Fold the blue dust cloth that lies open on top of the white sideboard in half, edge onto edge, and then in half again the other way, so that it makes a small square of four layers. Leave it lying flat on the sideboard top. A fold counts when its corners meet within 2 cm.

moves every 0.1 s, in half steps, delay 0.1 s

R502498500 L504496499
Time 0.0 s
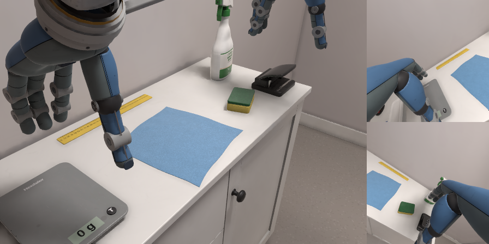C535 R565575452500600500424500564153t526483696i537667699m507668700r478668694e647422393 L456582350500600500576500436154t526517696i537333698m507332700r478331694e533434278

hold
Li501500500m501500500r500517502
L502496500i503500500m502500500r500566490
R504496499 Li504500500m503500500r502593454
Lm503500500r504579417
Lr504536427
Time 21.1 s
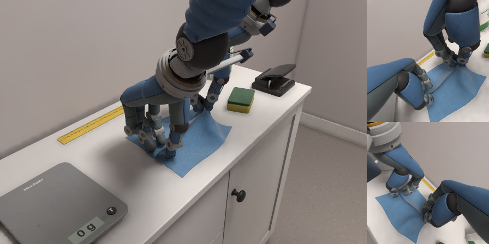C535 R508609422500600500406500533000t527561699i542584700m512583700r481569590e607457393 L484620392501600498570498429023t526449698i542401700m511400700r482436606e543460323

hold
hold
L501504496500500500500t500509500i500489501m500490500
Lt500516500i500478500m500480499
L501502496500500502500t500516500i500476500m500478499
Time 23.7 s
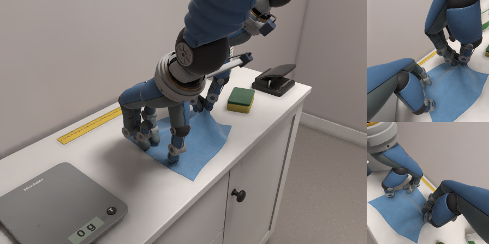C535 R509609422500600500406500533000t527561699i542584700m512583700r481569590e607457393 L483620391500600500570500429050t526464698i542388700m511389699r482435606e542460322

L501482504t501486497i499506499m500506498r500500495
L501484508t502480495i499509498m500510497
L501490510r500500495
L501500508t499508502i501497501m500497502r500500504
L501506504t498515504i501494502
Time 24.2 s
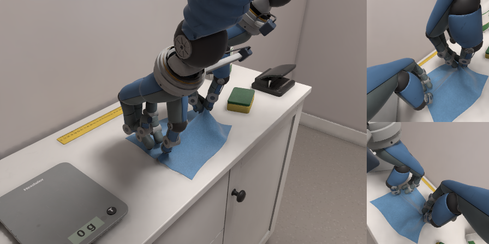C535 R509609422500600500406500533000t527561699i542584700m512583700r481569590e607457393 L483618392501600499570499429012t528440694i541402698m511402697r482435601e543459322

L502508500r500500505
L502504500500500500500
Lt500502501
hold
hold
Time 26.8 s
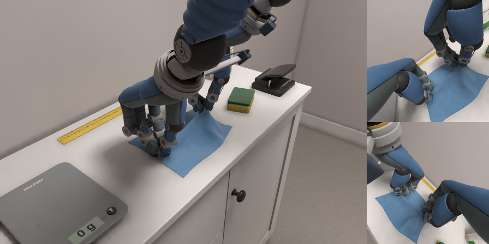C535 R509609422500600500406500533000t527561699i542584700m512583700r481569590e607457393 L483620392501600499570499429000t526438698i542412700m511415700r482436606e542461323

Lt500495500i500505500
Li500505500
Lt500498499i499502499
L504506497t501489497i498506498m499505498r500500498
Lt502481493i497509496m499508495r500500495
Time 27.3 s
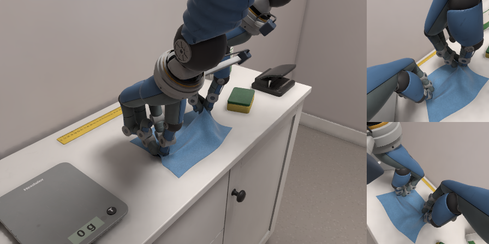C535 R509609422500600500406500533000t527561699i542584700m512583700r481569590e607457393 L483620392501600499570499429000t526435699i542417700m511419700r482436606e542461323

Lt503476491i497512495m499510494
Li497511496r500500495
Lt502478492r500500495
hold
Lr500499496
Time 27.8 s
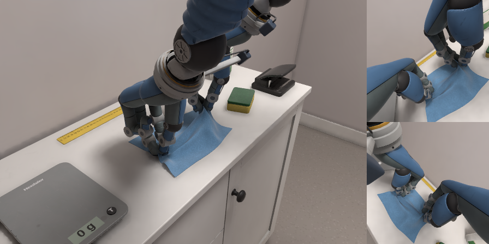C535 R509609422500600500406500533000t527561699i542584700m512583700r481569590e607457393 L483621392501600499570499429000t527433698i541419700m511420699r482435598e542461323

Lr500499496
Lr500499496
Lr500499496
Lr500498497
hold
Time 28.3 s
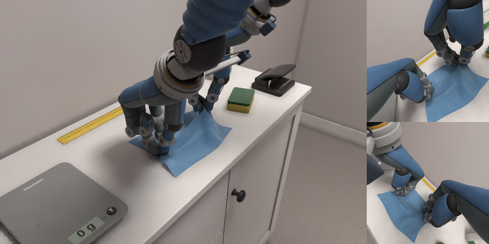C535 R509609422500600500406500533000t527561699i542584700m512583700r481569590e607457393 L483621392501600499570499429000t527433698i541419700m511420699r482434592e542461323

Lr500498498
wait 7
L504500497
L504494497
L504488497
L504484497
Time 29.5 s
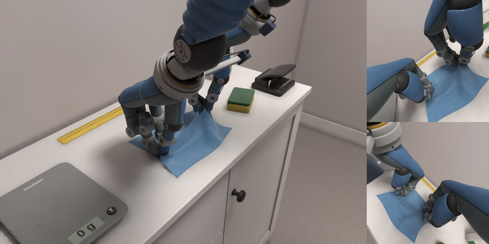C535 R508609422500600500406500533000t527561699i542584700m512583700r481569590e607457393 L483620392501600499570499429000t527433698i541419700m511420700r482431590e542461322

L504480499
L504478499
L502474500
L502474500
L502480500
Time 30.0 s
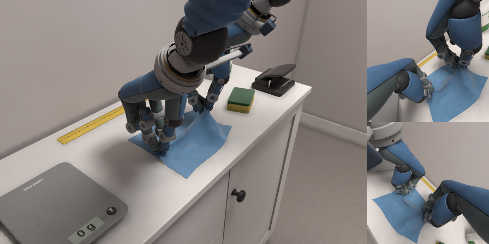C535 R509609422500600500406500533000t527561699i542584700m512583700r481569590e607457393 L483617392501600499570499429000t527433698i541419700m511420700r482431590e543459322

L502488500t500501500i500498500m500497500r500500501
Li500497500r500502507
Lt500501500r500503510
Lm499499500r500503511
Lt500498499i500501499r500501505
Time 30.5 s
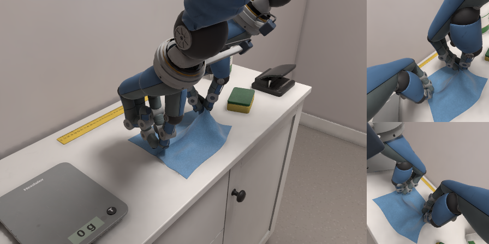C535 R508609422500600500406500533000t527561699i542584700m512583700r481569590e607457393 L483616392501600499570499429000t527434698i542416700m511417699r482434598e544457321

Lt500499499r500500502
hold
Lt500498499i500502499m501501499r500500499
Lt500499500i500501500m501500500
L504496497t500505500i500495500m501494500r500500502
L506498497t499513501i502485502m500490500r500501505
L507498495t499514501i501488501m500484502r500501505
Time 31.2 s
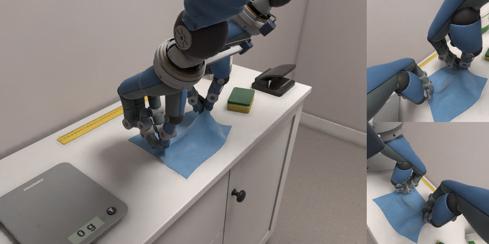C535 R509609422500600500406500533000t527561699i542584700m512583700r481569590e607457393 L483615392501600499570499429000t527434697i542415700m511416699r482435601e544457321

L509502493t500511501i499491500m500489501
L509508493m500494500
L509514493r500500501
L507518495i500499500
L504520497
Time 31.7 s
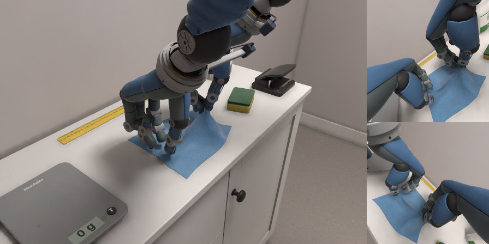C535 R509609422500600500406500533000t527561699i542584700m512583700r481569590e607457393 L484617391501600499570499429022t527449698i541402700m511401700r482436606e544457321

L502520498
L502518500
hold
hold
L504504497
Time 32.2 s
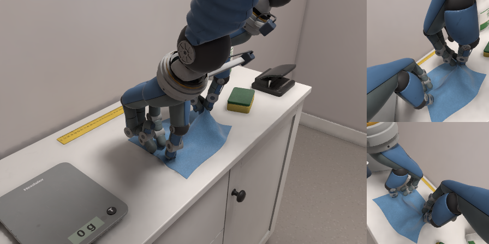C535 R509609422500600500406500533000t527561699i542584700m512583700r481569590e607457393 L484620391501600499570499429022t527449698i542402700m511401699r482436607e542460322

Lt500501499
Li500498500
hold
Lt500507500i500490500m500492500
Lt500516500i500479500m499481500
Lt500525500i500472500m499473500
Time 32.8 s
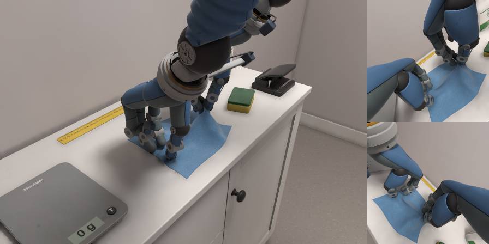C535 R509609422500600500406500533000t527561699i542584700m512583700r481569590e607457393 L484621391500600499570499429029t527452697i541398699m511397699r482436607e542460322

L502502498t500524500i500473500m499475500
Lt500514500i500481500m500483500
Lt500503500
L502502498t500489500i500499500m501498500r500500499
L500502498t501481499i500508500m501506500r500499496
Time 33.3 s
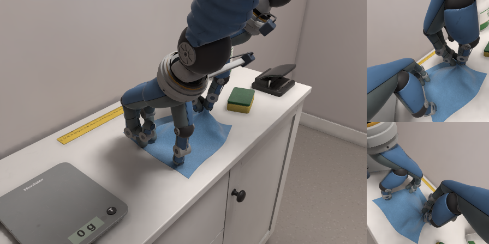C535 R509609422500600500406500533000t527561699i542584700m512583700r481569590e607457393 L484621391500600499570499429081t526476697i541368699m510370698r482436607e542460322

Lt501475497i500513500m500511499r500500495
Lt501478496i500513500m500512499r500500495
L502502498t501487498r500500495
Lt500497500i500506500m500504500r500500495
Lt499504502i500503500m500501501r500499495
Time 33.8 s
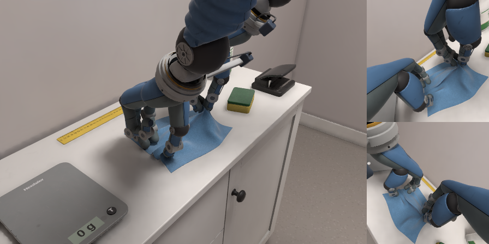C535 R508609422500600500406500533000t527561699i542584700m512583700r481569590e607457393 L483621391500600500570500429040t528447694i541380699m511382697r482435599e542461322

Lt499506502r500499496
L501502496t499506502r500499496
Lt500504501m500500501r500499496
L502498498t500504501i500500501r500498499
L502490498m500499501r500499502
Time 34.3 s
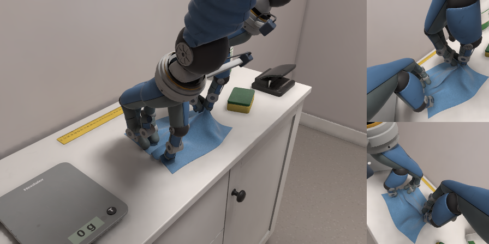C535 R509609422500600500406500533000t527561699i542584700m512583700r481569590e607457393 L483621391500600500570500429045t527453697i541382699m511383698r482434593e541461322

L502484498t500503501r500500505
L502478500r500502505
L502476502t500515501i500498500m500497500r500503511
L502482502r500501509
Lr500500507
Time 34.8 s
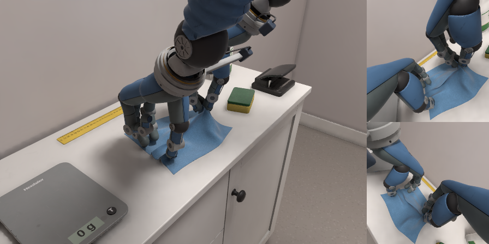C535 R508609422500600500406500533000t527561699i542584700m512583700r481569590e607457393 L483618391501600499570499429057t527464698i541381700m511381699r482436602e542459321

hold
hold
hold
L504500503500502500500
L507502507500506500500
L507506509500510500500
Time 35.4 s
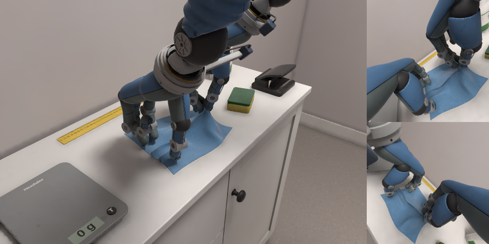C535 R509609422500600500406500533000t527561699i542584700m512583700r481569590e607457393 L483618391501600499570499428066t526471698i542380700m511379699r482435607e543458321

L505510509502512500500
L505512505
L504514501
L504510499500502500500
hold
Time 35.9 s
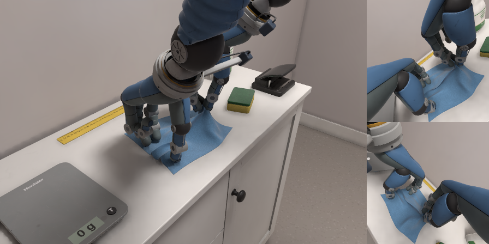C535 R508609422500600500406500533000t527561699i542584700m512583700r481569590e607457393 L484620393501600499565499424065t526471698i541380700m511380699r482435607e539461320

hold
hold
L505504495t500503499i501496500m500497500
L507504493t500513499i501486500m500487500
L509504493t500521499i501477500m500478500
L509504491t500516500i500477499m500478500
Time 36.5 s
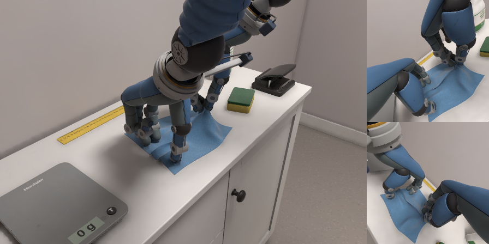C535 R509609422500600500406500533000t527561699i542584700m512583700r481569590e607457393 L484621393500600500565499424073t526475698i542377699m511376699r482435607e538461320

L509504491t500506500i500484499m500483500
L509502491
L509502493i500504501
L509502493t500496501i500504501m500496501
L509502491t500492500i499506501m500503501r500500498
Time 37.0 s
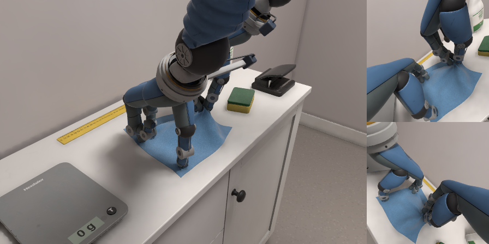C535 R509609422500600500406500533000t527561699i542584700m512583700r481569590e607457393 L485621391500600500565500424108t526488698i542354699m511354698r482435607e539460319

L509504491t501488500i499505501m500507501r500500495
L509504491t501484499i499508500m500511500
L509504491t501486499i500507500m500510500r500500495
Lt500493500i500506500m500507500r500500495
Li500505500m500505500
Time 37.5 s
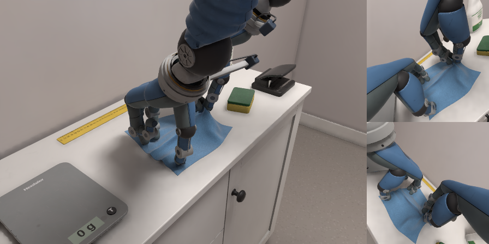C535 R509609422500600500406500533000t527561699i542584700m512583700r481569590e607457393 L486621390500600500565500424083t527472697i541364700m511362699r482435601e539460319

L505504495t499501500r500499496
Lm500503500r500499496
Lt500502501i500503500
Lt500503501r500499500
Lr500500503
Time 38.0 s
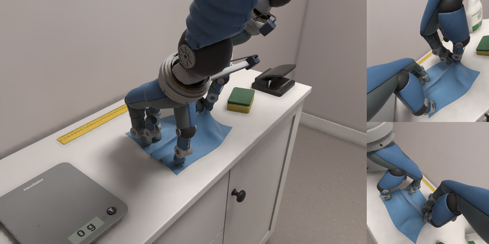C535 R509609422500600500406500533000t527561699i542584700m512583700r481569590e607457393 L486621390500600500565500424077t527470697i541367700m511368699r482434594e539459319

Lr500500504
Lr500501505
Lr500501504
Lt500502500r500501504
L505502495500500500500
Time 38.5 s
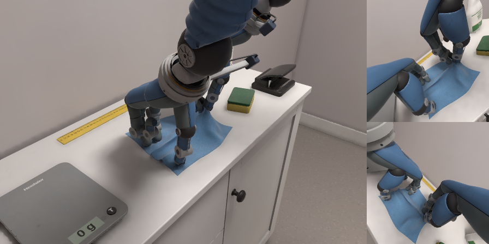C535 R509609422500600500406500533000t527561699i542584700m512583700r481569590e607457393 L486620390500600500565499424077t527471698i541368700m511368699r482434600e539459319

Lr500500503
Li501501500
L504500497
hold
hold
Lr500500501
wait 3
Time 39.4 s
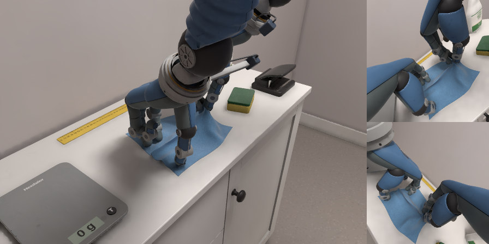C535 R509609422500600500406500533000t527561699i542584700m512583700r481569590e607457393 L486620390500600500565500424078t526472698i542369700m511368699r482435605e539459319

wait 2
L504500497t500502500m500500501
L505500495t500507500i500497500m500497501
Lt500515500i500493500m500493500r500501501
L507500495t500517500i500491500m500492500r500501502
L505500495t500514500m500492500
L505498495t500510500m500494501
L505498495t500504500
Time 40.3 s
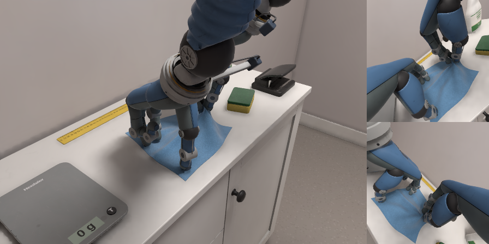C535 R509609422500600500406500533000t527561699i542584700m512583700r481569590e607457393 L487621389500600500565500424100t526487698i542362700m511362699r482436606e539459319

L505498495t501500500m500496501
L505500495t500498500
L505500495m500498500
Lm500499500
hold
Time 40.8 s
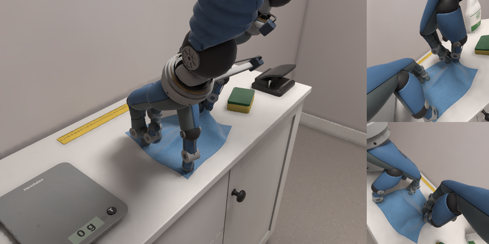C535 R509609422500600500406500533000t527561699i542584700m512583700r481569590e607457393 L487620389500600500565500424108t526492698i542360700m511357700r482436607e539459318

Lm500501500
hold
Lm500502501
hold
Lm500502501
L504496497m500502500
L504492497m500503500
L502482500
L500474502
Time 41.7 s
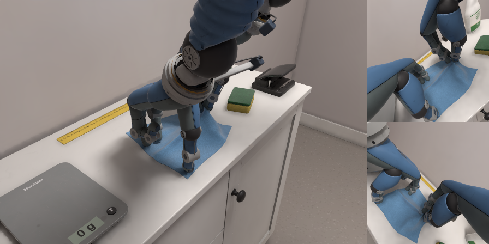C535 R508609422500600500406500533000t527561699i542584700m512583700r481569590e607457393 L488620388500600500565500424106t526492698i542360700m511360700r482436607e539458318

L500476502m500500499
Lm500499500
Lm500499500
hold
hold
L502494502t500491500i500508500m500508500
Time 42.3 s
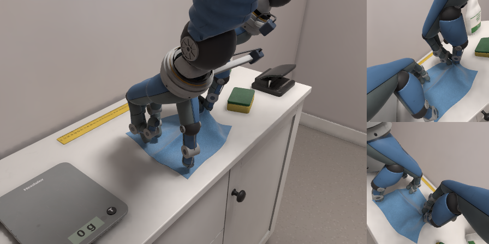C535 R508609422500600500406500533000t527561699i542584700m512583700r481569590e607457393 L487617389501600500565499424106t526492698i542360700m511360700r482436607e540456317

L500494502t500488500i500512500m500512500
Lt500488500i500512500m500512500
L499496504t500489500i500512500m500512500
L499496504t500491500i500512500m500512500
L497496506500498500500t500491500i500512500m500512500
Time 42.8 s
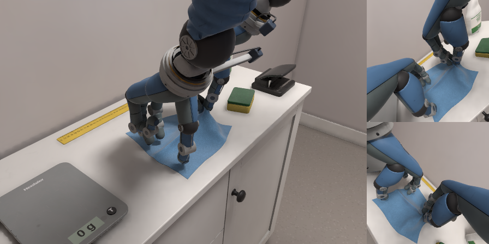C535 R509609422500600500406500533000t527561699i542584700m512583700r481569590e607457393 L487617389501600500565499424075t527476698i542376700m511376700r482436607e540456317

L497496506t500491500i500513500m500513500
L495496507t500491500i500513500m500513500
L495496507500498502500t500490500i500512500m500512500
L493496509t500490500i500506500m500506500
L493496509t500489500i500503500m500503500
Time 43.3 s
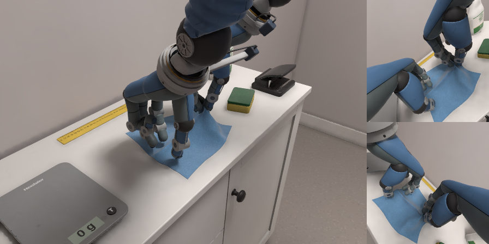C535 R508609422500600500406500533000t527561699i542584700m512583700r481569590e607457393 L486617391501600499566499425041t527462698i542396700m511396700r482436607e540457318

L493494509500498500500t500499499i499502499m500502499r500500499
L495494509t500493498i499505499m500505498r500499496
L495496509500498500500t500499500i500501500m500501500r500499500
L495496509t500492499i500503499m500503499r500500499
L495496509t501488498i499505499m500504499r500499496
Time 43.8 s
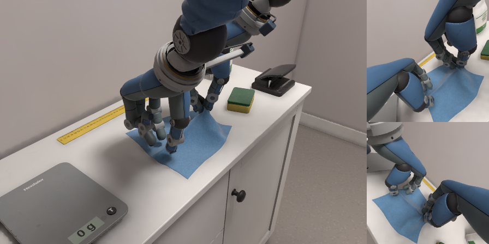C535 R508609422500600500406500533000t527561699i542584700m512583700r481569590e607457393 L484617392501600499567499426028t527454697i541400699m511400699r482435604e541458319

L495494509t500501500i500499500m500499500r500500501
L497494506500498500500t499504501i501496501m500496501
L497496504t499507502r500501504
L499496504
Li500499500
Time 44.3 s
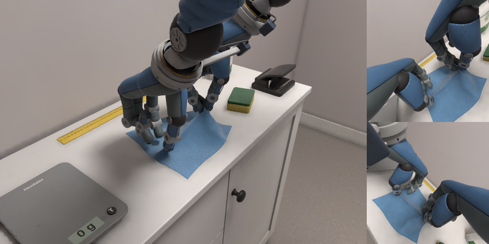C535 R509609422500600500406500533000t527561699i542584700m512583700r481569590e607457393 L483617394501600499568499426029t526453698i542398699m511398699r482435606e541459320

L500496502
L500496502
hold
hold
hold
R504502501500502500500
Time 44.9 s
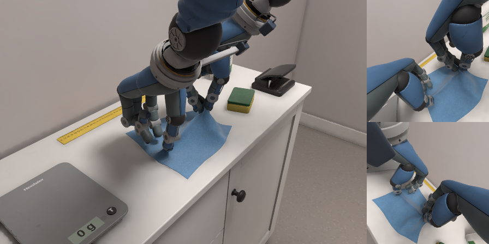C535 R508609422500600500406500533000t527561699i542584700m512583700r481569590e607457393 L482617395501600499568499426030t526453698i542398699m511397699r482436606e541459320

R504508503500504500500
R505518507500506500500
R505522509
R505524509500506500500
R505522505
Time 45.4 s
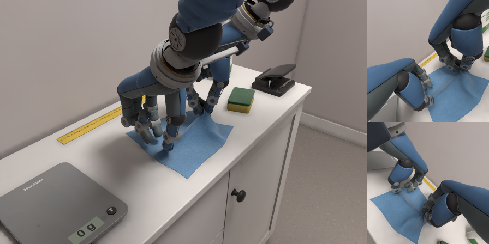C535 R509612423500600500407501535000t527561699i542584700m512583700r481569590e606459393 L482617395501600499568499427030t526453698i542398699m511397699r482436606e541459320

R504516501500504500500
hold
R504500499502502502500
hold
hold
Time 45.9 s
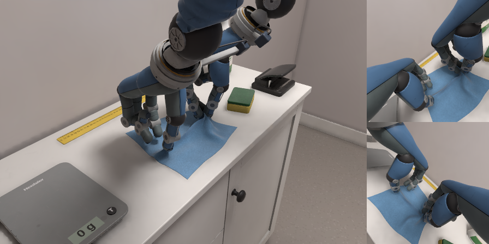C535 R509615424500600500407501537000t527561699i542584700m512583700r481569590e604461392 L482617395501600499568499427030t526453698i542398699m511397699r482436606e541459320

hold
Rt502524492i497491496
Rt501508496i499504499m499503498r500499504
Rt500476501i501527502m500527501r500496510
R502496500t501464501i501544502m499545502r500498510
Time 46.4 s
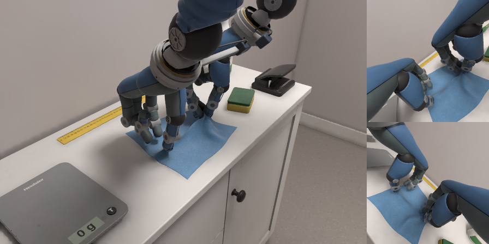C535 R509615424500600500407500538000t527562697i542587699m512586699r481568592e604461392 L482617395501600499568499426030t526453698i542398699m511397699r482436606e541459320

Rt500456501i500543500m499536501r500499509
Rt499472499i499525498m499519499r500499508
Rm500512498
hold
hold
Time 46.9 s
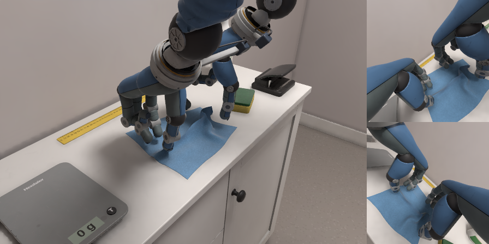C535 R509615424500600500407500538090t526516698i542634700m511631700r482565606e604461392 L482617395501600499568499426030t526453698i542398699m511397699r482436606e541459320

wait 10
R502496500
R502494500500502500500
hold
R502492500500504500500
R502492500
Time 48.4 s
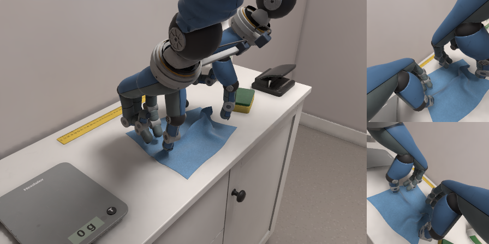C535 R509614424500600500408500539093t526515698i542634700m511635700r482565606e604461391 L482617395501600499568499426030t526453698i542398699m511397699r482436606e541459320

R502492500500504500500
R502490498500504500500
R504490497500504500500
R504490497500504500500
R502490500500504500500
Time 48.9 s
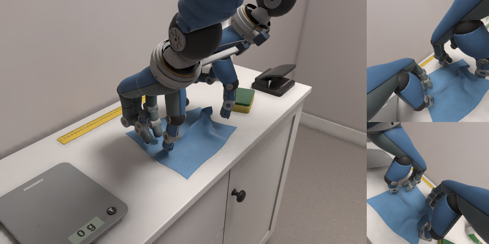C535 R509613424500600500409500541093t526515698i542634700m511635700r482565606e604460389 L482617395501600499568499426030t526453698i542398699m511397699r482436606e541459320

R502490500500504500500
R502490500500504500500
R502490500500504500500
R502492500500504500500
R502492500500504500500
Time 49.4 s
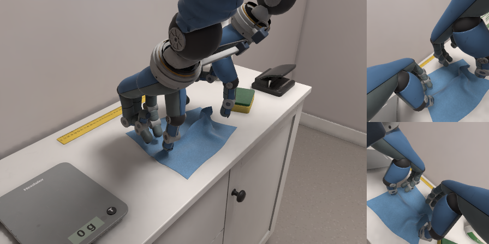C535 R509612424500600500410500544093t526515698i542634700m511635700r482565606e603459386 L482617395501600499568499427030t526453698i542398699m511397699r482436606e541459320

R502492500500504500500
R502492500500504500500
R504492499500504500500
hold
R504494499
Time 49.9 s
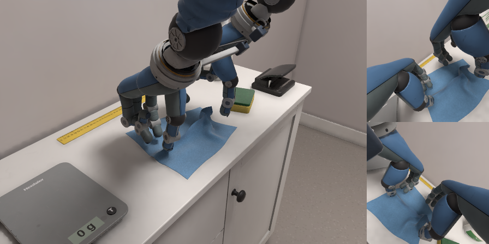C535 R509611424500600500411500546093t526515698i542634700m511635700r482565606e603458384 L482617395501600499568499426030t526453698i542398699m511397699r482436606e541459320

R502494500500502500500
hold
hold
hold
R506496499500502500500t500508500i500496500m500496500 L502496498
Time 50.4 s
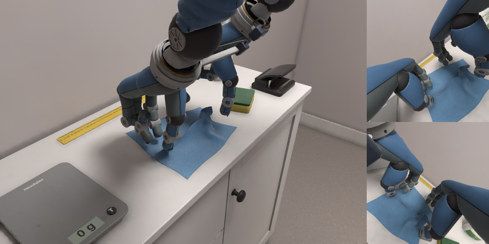C535 R509611424500600500412501547093t526515698i542634700m511635700r482565606e602458383 L482617394501600499568499427030t526453698i542398699m511397699r482436606e541459320

R508498499t500516500i500488500m500488500 L502494498500502502500
R514500500500504500500i500488500m500488500 L501494496500504502500
R516502500500506500500i500489500m500489500 L501492496500508500500
R518506502500510500500t501503499i500498499m500498499r500500499 L501494494500510500500
R520510501500510500500t500499500i500497500m500497500r500500501 L499492494500512500500
